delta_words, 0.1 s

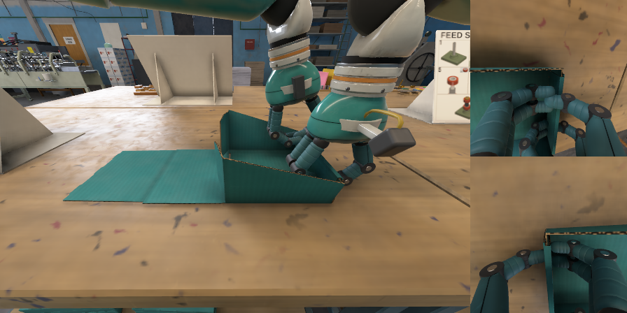R 143 180 196, 0 100 0, -100 0 0, 5, tips 0 -11 127, 12 11 130, -12 11 130. L 129 148 292, 28 96 1, 96 -28 0, 0, tips 0 3 124, 12 0 127, -12 0 127. Base. Head 0 32. Camera 1066, 0 53 85, 100 0 0

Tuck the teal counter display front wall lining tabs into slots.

R right 1 up 1 away 1 tipaway 0 close 1t500500500i500500500m500500500 L left 2 down 15 near 1 tipleft 1t500492497i500507496m500507496 B500500500
